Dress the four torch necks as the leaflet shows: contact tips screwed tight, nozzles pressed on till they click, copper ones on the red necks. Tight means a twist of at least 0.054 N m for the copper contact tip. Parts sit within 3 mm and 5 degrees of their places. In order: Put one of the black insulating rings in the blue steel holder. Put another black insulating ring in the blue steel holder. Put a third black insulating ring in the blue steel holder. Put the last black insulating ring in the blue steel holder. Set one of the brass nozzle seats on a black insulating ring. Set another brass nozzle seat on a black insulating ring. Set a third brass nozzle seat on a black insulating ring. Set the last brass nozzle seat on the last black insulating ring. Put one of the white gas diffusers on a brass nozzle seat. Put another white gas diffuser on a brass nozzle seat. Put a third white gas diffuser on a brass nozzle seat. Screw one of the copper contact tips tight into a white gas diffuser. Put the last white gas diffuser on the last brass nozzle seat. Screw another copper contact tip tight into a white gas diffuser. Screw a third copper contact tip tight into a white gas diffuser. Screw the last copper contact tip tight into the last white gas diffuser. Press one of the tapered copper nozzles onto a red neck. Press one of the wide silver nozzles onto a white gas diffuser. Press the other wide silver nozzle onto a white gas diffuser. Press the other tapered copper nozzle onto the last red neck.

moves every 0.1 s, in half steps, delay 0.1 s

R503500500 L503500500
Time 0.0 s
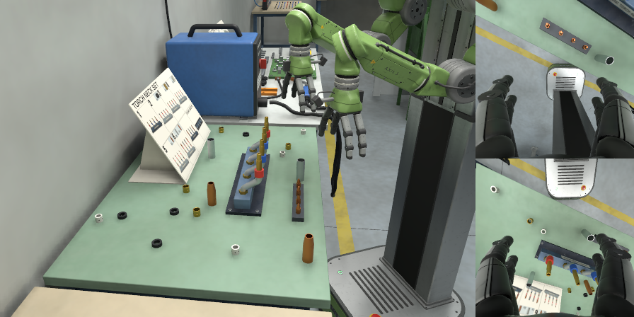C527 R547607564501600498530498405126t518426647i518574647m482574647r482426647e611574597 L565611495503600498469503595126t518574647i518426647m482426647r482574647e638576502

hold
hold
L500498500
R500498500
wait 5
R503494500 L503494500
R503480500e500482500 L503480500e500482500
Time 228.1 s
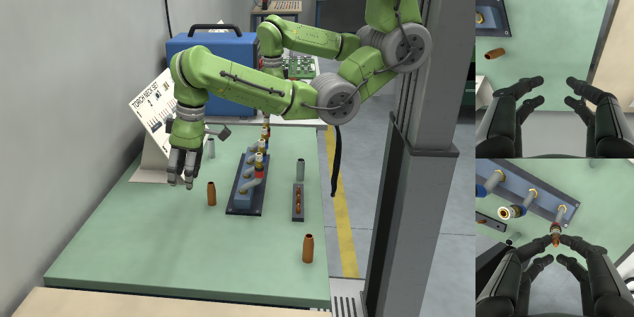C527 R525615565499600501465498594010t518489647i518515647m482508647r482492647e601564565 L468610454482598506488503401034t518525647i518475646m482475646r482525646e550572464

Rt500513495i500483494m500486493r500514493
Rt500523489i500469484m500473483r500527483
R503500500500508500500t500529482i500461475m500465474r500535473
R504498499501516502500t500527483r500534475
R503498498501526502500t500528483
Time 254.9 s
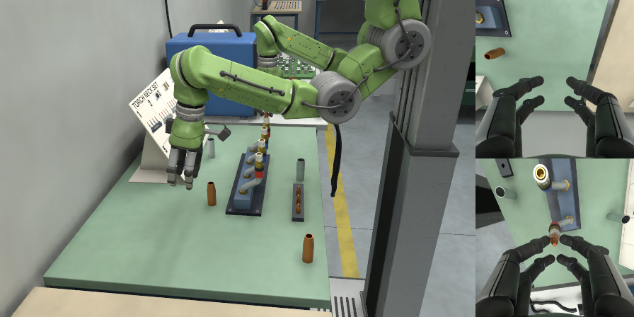C527 R521615567498600500405498530019t518483647i518518646m482514646r482489646e595579564 L468610454482598506488503401034t518525647i518475646m482475646r482525646e550571464

Rt501496499i500503500
Rt501500500i500499500m500504500
Rr500498500
hold
hold
R502488499
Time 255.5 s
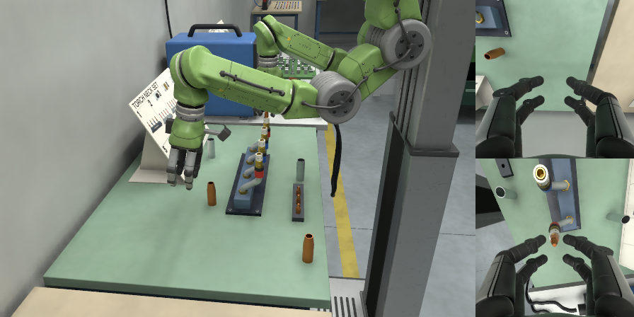C527 R521615567498600500405498530025t519479646i518521646m482521646r482479646e595579564 L468610454482598506488503401034t518525647i518475646m482475646r482525646e550571464

R502476499
R504470499e500474500
R503466500500498500500e500466500
R503460500500478500500e502458499
R503460498500458500500e503460500
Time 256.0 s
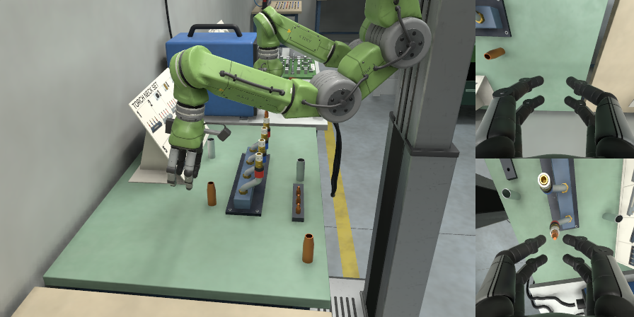C527 R521607567498600500403499524025t519479646i518521646m482521646r482479646e595571564 L468610454482598506488503401034t518525647i518475646m482475646r482525646e551571464

R507468485500444500500e507466503
R511480473500438500500
R512490468500436500500
R512496468500436500500
R513498469498436501500
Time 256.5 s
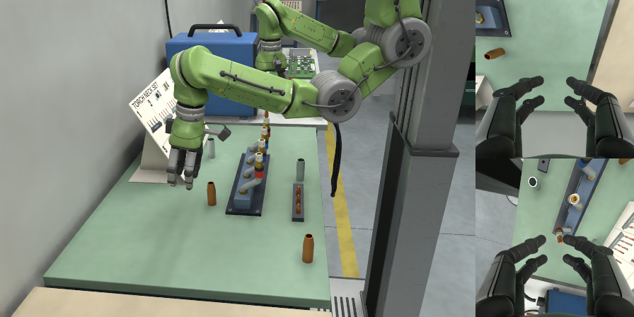C527 R523602560499600500406499467025t519479646i518521646m482521646r482479646e597565566 L468610454482598506488503401034t518525647i518475646m482475646r482525646e551571464

R515500470498438501500
R514500471500438500500
R512498472500436500500
R509500474499436498500
R510502476499438498500
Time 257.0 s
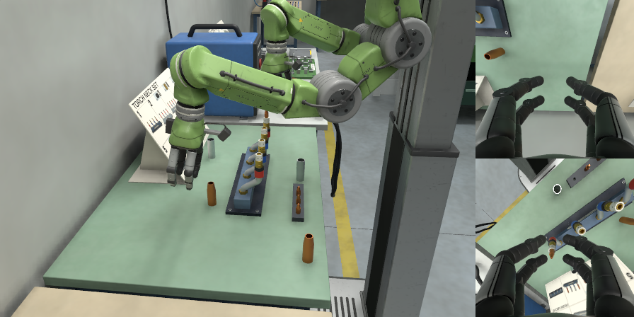C527 R527602552500600499442499419025t519479646i518521646m482521646r482479646e599563569 L468610454482598506488503401034t518525647i518475646m482475646r482525646e551571464

R508500477500438500500e501500509
R510500476498436501500e500502510
R510500476498436501500e499500508
R510498479500438500500e496502508
R508498477500438500500e495500506
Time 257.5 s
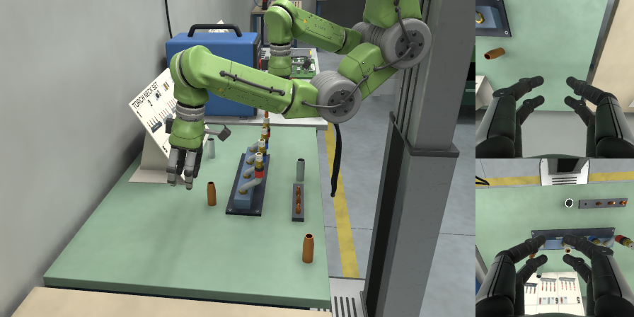C527 R530602545500600499498499400025t519479646i518521646m482521646r482479646e599563571 L468610454482598506488503401034t518525647i518475646m482475646r482525646e551571464

R508498477500436500500e495500506
R508498477500436500500e493500505
R507500475500436500500
R508500477499436498500
R510500479499436498500e493502505
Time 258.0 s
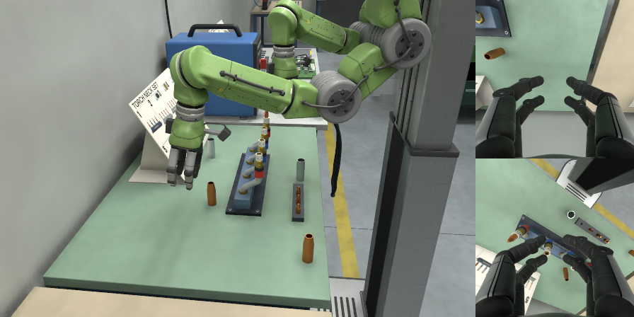C527 R532602539502600499555499417025t519479646i518521646m482521646r482479646e597562573 L468610454482598506488503401034t518525647i518475646m482475646r482525646e551571464

R510500479498436501500
R508498477498438501500e492504506
R508498477500438500500e491498504
R508500477500436500500e491496504
R510500479500436500500e492500503
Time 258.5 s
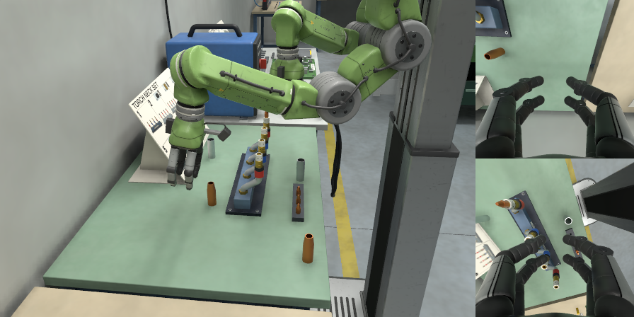C527 R534602533502600500593499463025t519479646i518521646m482521646r482479646e595562574 L468610454482598506488503401034t518525647i518475646m482475646r482525646e550571464

R510500479500436500500e492500503
R510498479499436498500e494496502
R510498479499436498500e491500501
R510500479498436501500
R508500477498438501500
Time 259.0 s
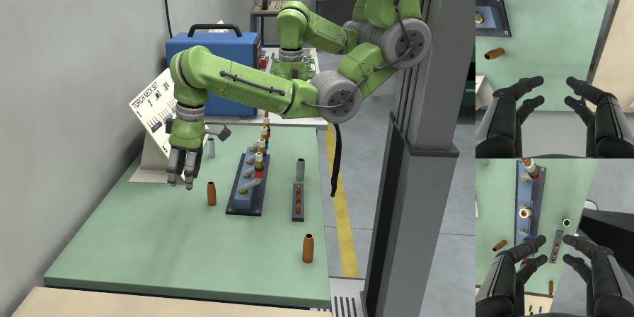C527 R537602528502600501597498523025t519479646i518521646m482521646r482479646e593562575 L468610454482598506488503401034t518525647i518475646m482475646r482525646e551571464

R507498478500438500500
R510500479500436500500e489502498
R510500479500436500500e491506497
R508502477500438500500e489506495
R508502477498438501500e489502495
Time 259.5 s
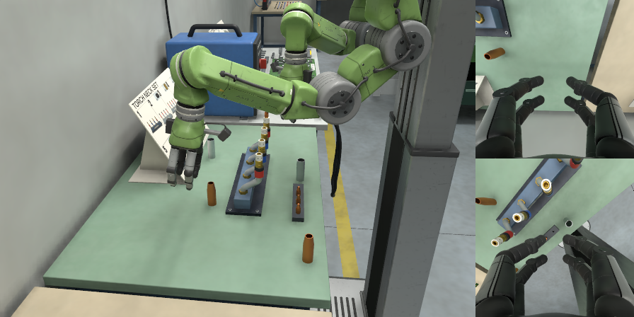C527 R538603522501600502567498574025t519479646i518521646m482521646r482479646e590561574 L468610454482598506488503401034t518525647i518475646m482475646r482525646e550572464

R508502477497436500500e491500497
R511502478499436498500e489502495
R511504478500436500500e491504497
R511510478498436501500
R510514476498436501500
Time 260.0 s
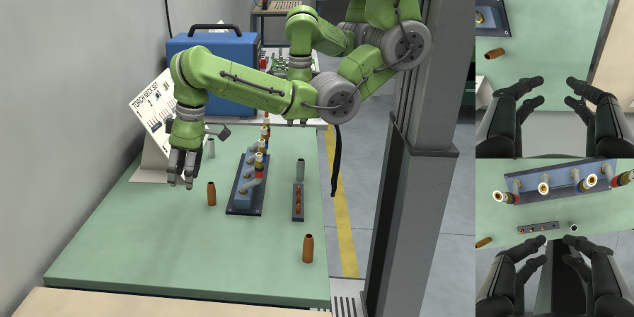C527 R540604516500600502512498599025t519479646i518521646m482521646r482479646e587562573 L468610454482598506488503401034t518525647i518475646m482475646r482525646e550572464

R511516478500438500500
R511516480500438500500
R509520482498436501500
R506524484497436500500e495514496 Le500498500
R507528485499438498500e495516496
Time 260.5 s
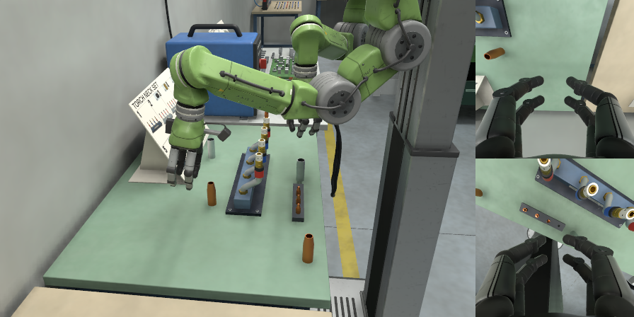C527 R542610510499600501453498588025t519479646i518521646m482521646r482479646e585563571 L468610454482598506488503401034t518525647i518475646m482475646r482525646e550572464

R506534488500438500500
R504540492498438501500
R502548496498444501500
R503560500498466501500
R503570505
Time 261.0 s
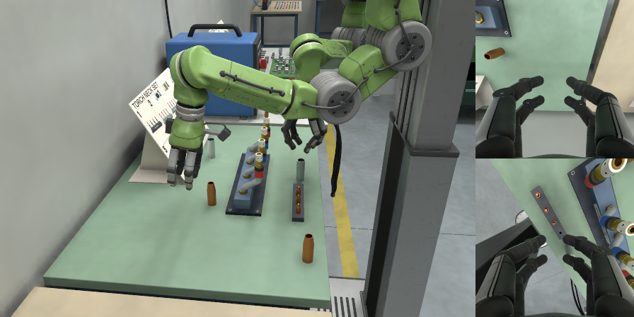C527 R542623508498600501416498555025t519479646i518521646m482521646r482479646e585567571 L468610454482598506488503401034t518525647i518475646m482475646r482525646e550572464

R502570503
R503566500
R504560499
R503552498
R504546499
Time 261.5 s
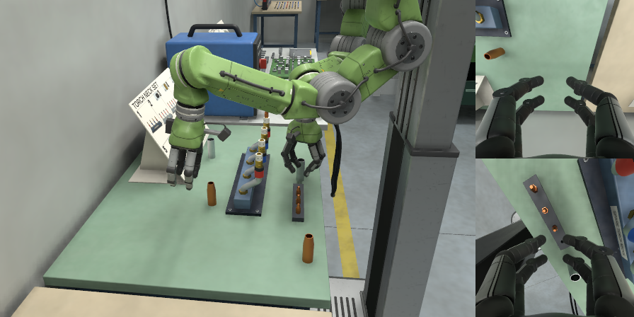C527 R542640508498600501416498554025t519479646i518521646m482521646r482479646e585572572 L468610454482598506488503401034t518525647i518475646m482475646r482525646e550572464

R503540500500500500500
R500534500
R499530498
R500526500
R501522502
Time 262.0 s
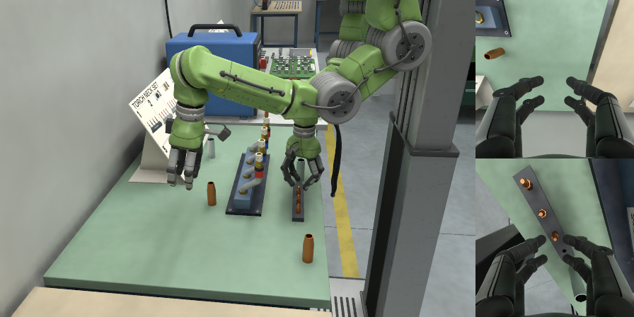C527 R542650508499600501416498554025t519479646i518521646m482521646r482479646e584575570 L468610454482598506488503401034t518525647i518475646m482475646r482525646e550572464

R501516502
R503510500
R503504500
hold
hold
R501502502
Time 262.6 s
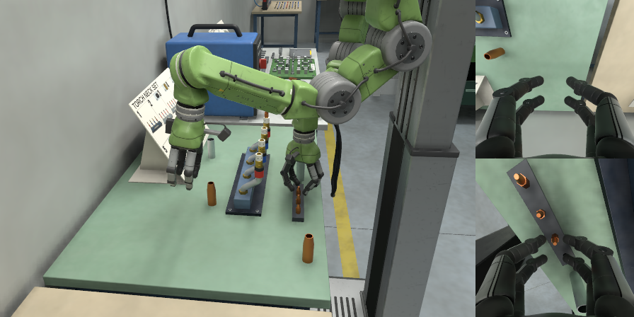C527 R542652508498600501416498555025t519479646i518521646m482521646r482479646e584576570 L468610454482598506488503401034t518525647i518475646m482475646r482525646e550572464

R502504503
R504506502
R503506500
R503506500
R503506500
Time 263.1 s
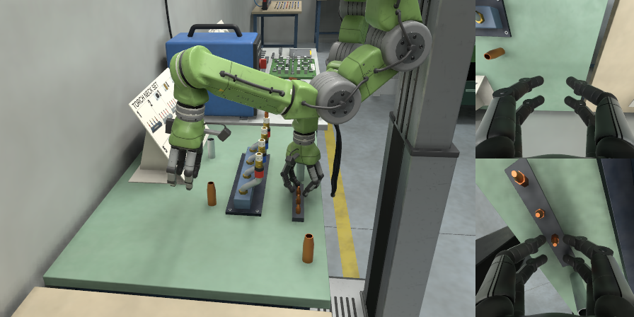C527 R542654508498600501416498554025t519479646i518521646m482521646r482479646e584576570 L468610454482598506488503401034t518525647i518475646m482475646r482525646e550572464

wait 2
Rt500502500i500498500m500498500r500502500
Rt500504500i500496500m500496500r500504500
hold
Rt500504500i500496500m500496500r500504500
Rt500504500i500496500m500496500r500504500
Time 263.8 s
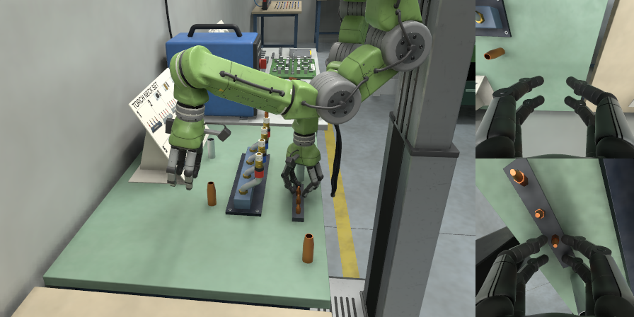C527 R542654508498600501416498554018t519483646i518517646m482518646r482482646e584577570 L468610454482598506488503401034t518525647i518475646m482475646r482525646e550572464

Rt500504500i500496500m500496500r500504500
Rt500504500i500496500m500496500r500504500
Rt500504500i500496500m500496500r500504500
Rt500499500i500501500m500496500r500504500
Ri500501500m500496500r500504500
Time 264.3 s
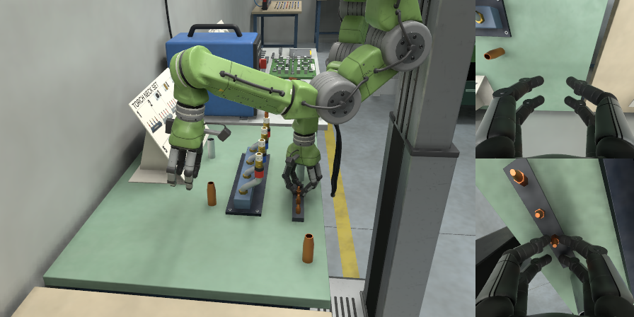C527 R542654508498600501416498554010t519487647i518514647m482512646r482488646e584577570 L468610454482598506488503401034t518525647i518475646m482475646r482525646e550572464

Rm500496500r500504500
Rm500496500r500504500
Rm500496500r500504500
Rm500496500r500504500
Rt500503500i500496499m500497499r500503499
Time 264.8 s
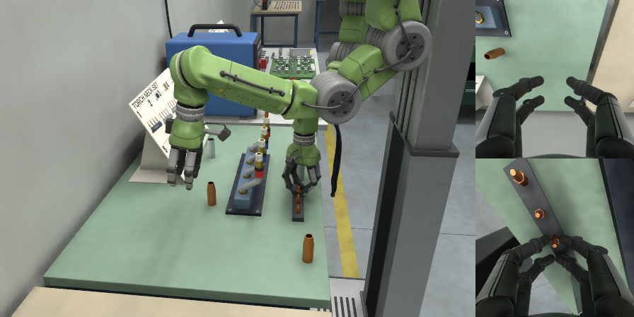C527 R542654508498600501416498554013t519486646i518515647m482507647r482493647e584577570 L468610454482598506488503401034t518525647i518475646m482475646r482525646e550572464

Rt500506498i500490497m500492496r500508496
Rt500510496i500485494m500487493r500513493
hold
hold
R503490500
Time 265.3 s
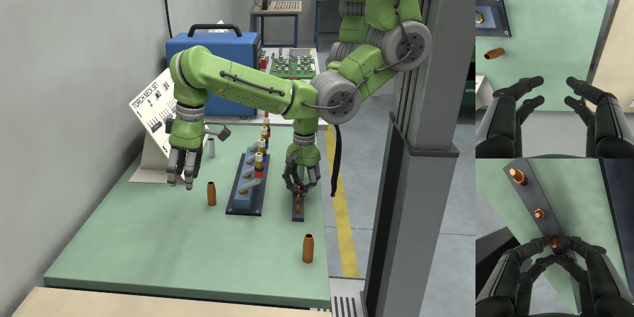C527 R542654508498600501416498555008t519488646i518512646m482506646r482495646e584577570 L468610454482598506488503401034t518525647i518475646m482475646r482525646e550572464

R503480500
R503472500
R502466499
R503460500
R501454502500502500500
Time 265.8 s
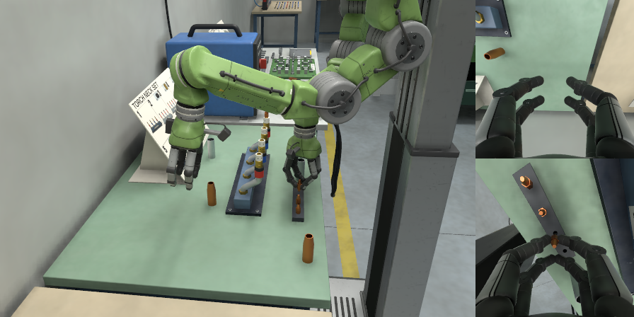C527 R542646508498600501416498555008t519488646i518512646m482506646r482495646e585574572 L468610454482598506488504401034t518525647i518475646m482475646r482525646e550572464

R500448503500506500500
R500442503500508500500
R501438502502510499500
R502432499502512499500
R498430501500514500500
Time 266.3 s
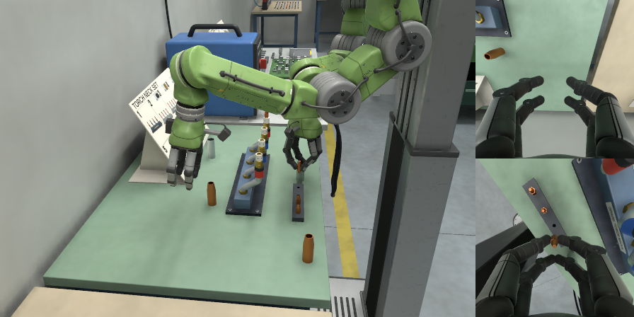C527 R542630508498600500421499561008t519488646i518512646m482506646r482495646e585570572 L468610454482598506488503401034t518525647i518475646m482475646r482525646e550572464

R496432508500514500500
R490436517502514499500
R486438525503514500500
R481444533503516500500
R479452539502516499500e510484500
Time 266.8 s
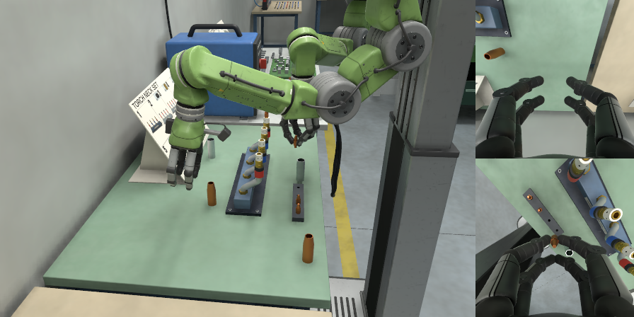C527 R539613514498600501430499571007t519488646i518512646m482506646r482495646e587564573 L468610454482598506488504401034t518525647i518475646m482475646r482525646e550572464

R475462549500514500500
R473476555501514502500e517494503 Le500498500
R471490559503512500500e515502497 Le500496500
R465498558503512500500
R467502557502510499500
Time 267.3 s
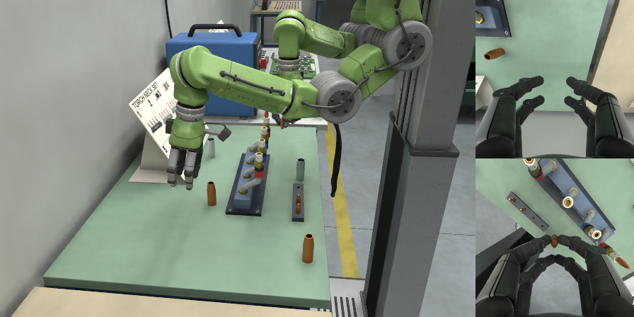C527 R530607528499600500440499580007t519488646i518512646m482506646r482495646e591563572 L468610454482598506488504401034t518525647i518475646m482475646r482525646e551571464

R470502555502508499500
R474500550
R478502545
R480504538501500502500
R484506533
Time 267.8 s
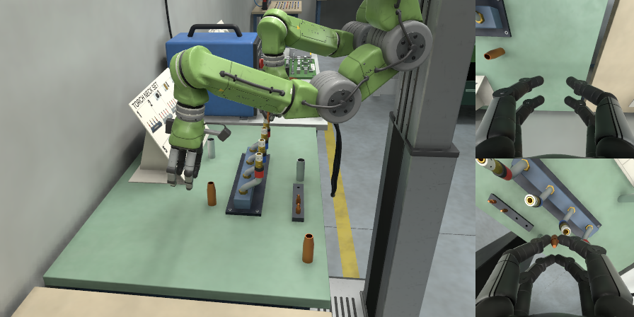C527 R523608541500600500443499582007t519488646i518512646m482506646r482495646e593562570 L468610454482598506488503401034t518525647i518475646m482475646r482525646e551571464

R490508521
R496510508
R498510501501500502500
R501510502
R502508503
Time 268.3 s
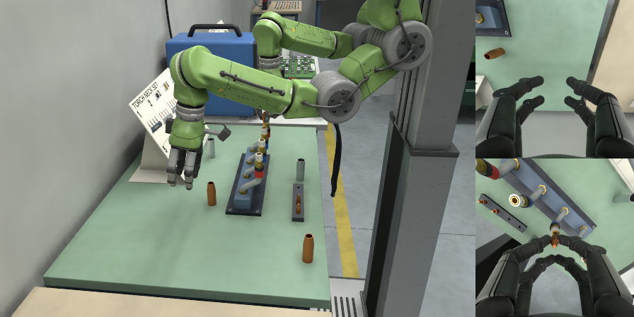C527 R521611544499600501443499582007t519488646i518512646m482506646r482495646e593563569 L468610454482598506488503401034t518525647i518475646m482475646r482525646e551571464

hold
R503500500
R503500500
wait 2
R503502500
R503504500
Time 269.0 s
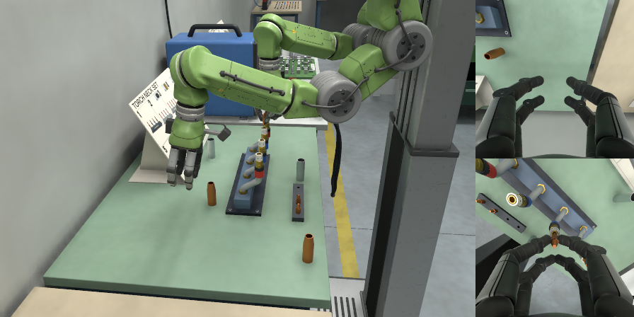C527 R521612544499600501443498582007t519488646i518512646m482506646r482495646e593563569 L468610454482598506488503401034t518525647i518475646m482475646r482525646e551571464

R502506499
R503506498
R503504498
R502502499
R503502500
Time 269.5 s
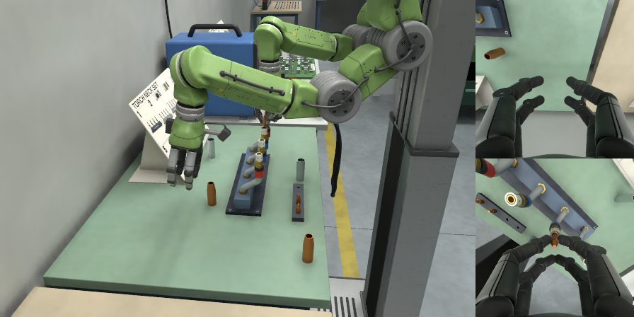C527 R521613543499600501443498582007t519488646i518512646m482506646r482495646e593564569 L468610454482598506488503401034t518525647i518475646m482475646r482525646e551571464

R503502500
R501502502
hold
R500500500
hold
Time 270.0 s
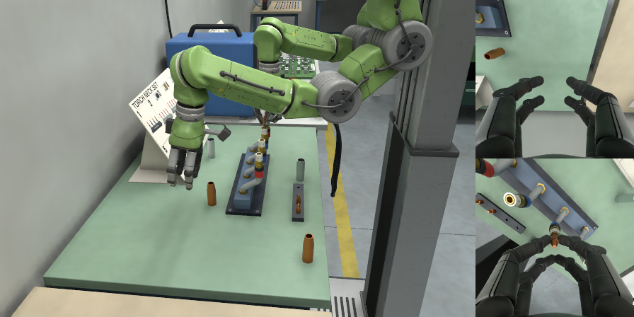C527 R521614544499600501443498582007t519488646i518512646m482506646r482495646e593564569 L468610454482598506488503401034t518525647i518475646m482475646r482525646e551571464

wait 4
R504498502
Ri501488496
hold
hold
R504500499
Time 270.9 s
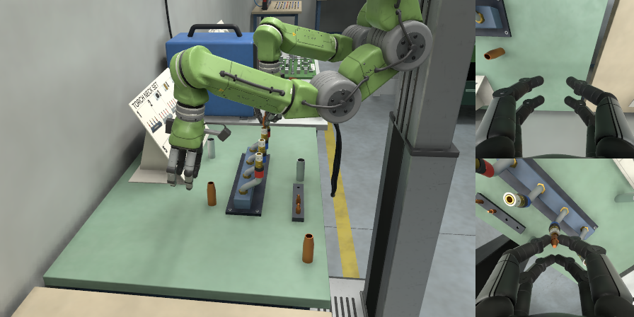C527 R521614544499600501443498582007t519488646i518512646m482506646r482495646e593564569 L468610454482598506488503401034t518525647i518475646m482475646r482525646e551571464

hold
hold
R502500499
hold
R503502500
R504502502
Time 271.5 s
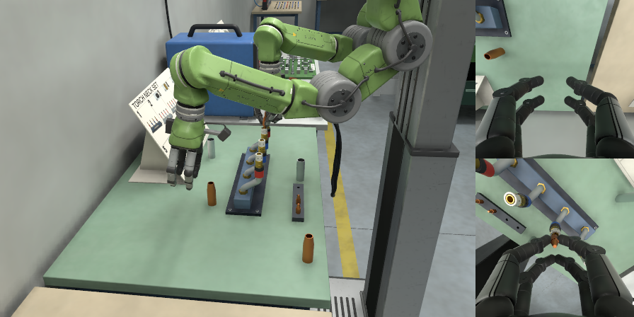C527 R521614544499600501443498582007t519488646i518512646m482506646r482495646e593564569 L468610454482598506488503401034t518525647i518475646m482475646r482525646e551571464

hold
hold
R503502500
Rt499504499i501491497m500492497r500508497
R504502499t499503499i501493497m500493497r500507497
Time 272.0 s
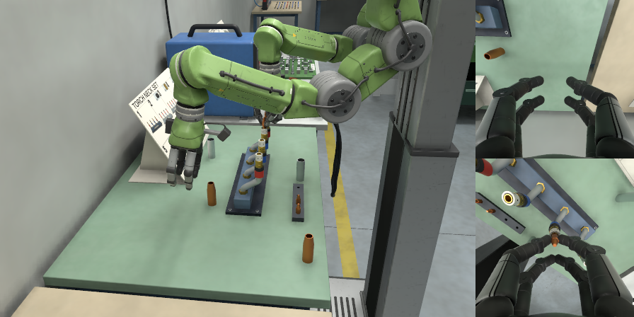C527 R521615544499600501443498582007t518489646i518512647m482506646r482494646e593564569 L468610454482598506488503401034t518525647i518475646m482475646r482525646e551571464

Ri501494497m500495498r500505498
Ri501493497m500493497r500507497
Rt500504498i501491496m500492496r500509496
R503500500t500505498i501489496m500490496r500510496
Rt500506498i501488496m500489495r500511495
Rt500507497i500487495m500488494r500512494
R504500499500502500500t500509497i500485494m500485493r500515493
R504500499500508500500t500514494i500478489m500478488r500522488
R503502498500514500500t500514493i500477488r500522487
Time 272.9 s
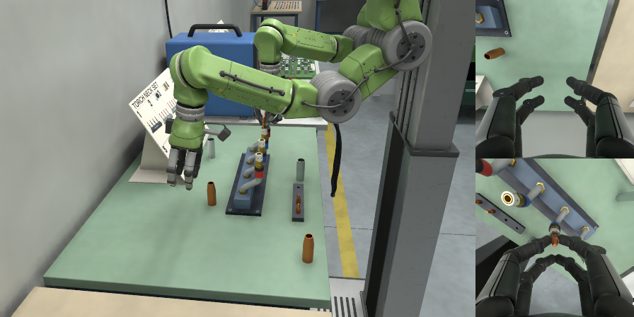C527 R521615544499600501445498583006t518490646i518512646m482506646r482495646e593565569 L468610454482598506488503401034t518525647i518475646m482475646r482525646e551571464

R505500497500524500500t500515493i500476488m500477487r500523487
R504500495500532500500
R503500493500540500500
R504500492500546500500
R503500491500548500500t501512495i500480491m500481490r500519490
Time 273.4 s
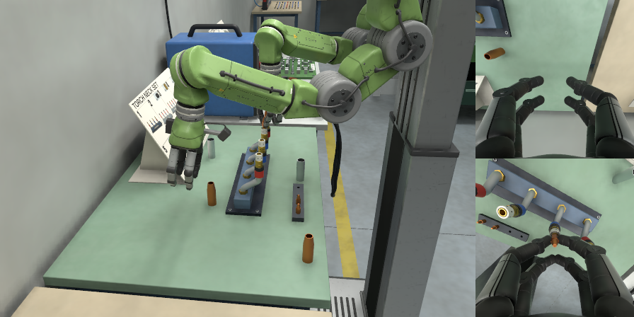C527 R522615542499600501474498597005t518490646i518512646m482505646r482495646e593567569 L468610454482598506488503401034t518525647i518475646m482475646r482525646e551571464

R501500492500548500500t501513494i500477489m500478488r500522488
R503500493500548500500t501514493i500476488m500477487r500523487
R503500493500546500500
R500502493500546500500t500512495i500480491m500481490r500520490
R500502493500548500500t500507497i500487495m500488494r500513494
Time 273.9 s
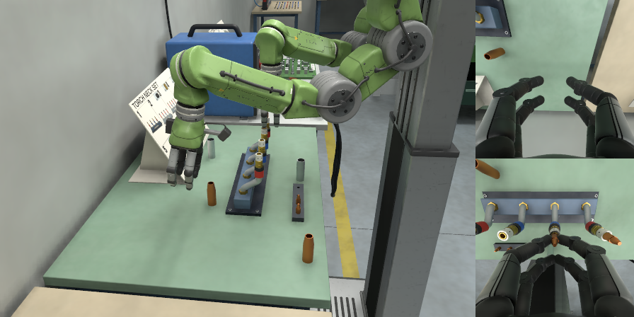C527 R523615540500600502519498598005t519490646i518511646m482505646r482495646e592569569 L468610454482598506488503401034t518525647i518475646m482475646r482525646e551571464

R498502494500548500500t500506498i500488496m500489495r500511495
R497502492500548500500t500508497i500486494m500486494r500514493
R495502493500548500500t500510495i500483492m500484492r500516491
R495502493499546498500t500512494i500481491m500481490r500519490
R497502495499546498500t500513493i500478489m500479488r500521488
